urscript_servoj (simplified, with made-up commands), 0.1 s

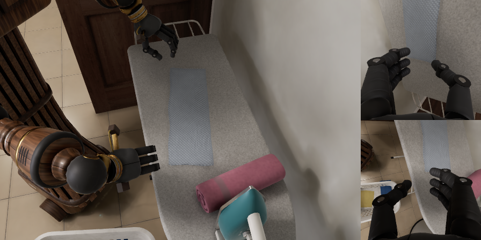R joints 26 -4 80 37 -101 -29, 594 -55 993, 1 64 -77, 77 48 42, 35, tips 0 -28 145, 23 26 147, 0 26 147, -23 26 147. L joints -25 28 136 9 -77 44, 415 329 993, 55 11 -83, -75 -37 -55, 42, tips 0 31 145, 23 -29 147, 0 -29 146, -23 -29 146. Torso joints 905. Camera 885 -338 1719, -31 50 -81, 85 53 0
right: servoj([0.4534, -0.0677, 1.3907, 0.6513, -1.7618, -0.5037])
right: rq_move(183)
right: set_thumb([0.000, -0.028, 0.145])
right: set_index([0.023, 0.026, 0.147])
right: set_middle([0.000, 0.026, 0.147])
right: set_ring([-0.023, 0.026, 0.147])
left: servoj([-0.4279, 0.4961, 2.3669, 0.1555, -1.3455, 0.7624])
left: rq_move(170)
left: set_thumb([0.000, 0.031, 0.145])
left: set_index([0.023, -0.029, 0.147])
left: set_middle([0.000, -0.029, 0.146])
left: set_ring([-0.023, -0.029, 0.146])
set_torso([0.905])

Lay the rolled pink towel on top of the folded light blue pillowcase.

right: servoj([0.4283, 0.0162, 1.4788, 0.7421, -1.8203, -0.4713])
left: servoj([-0.2613, 0.3113, 2.3181, 0.1301, -1.4643, 0.4826])
left: rq_move(154)
left: set_thumb([0.000, 0.035, 0.145])
left: set_index([0.023, -0.033, 0.147])
left: set_middle([0.000, -0.033, 0.146])
left: set_ring([-0.023, -0.033, 0.146])
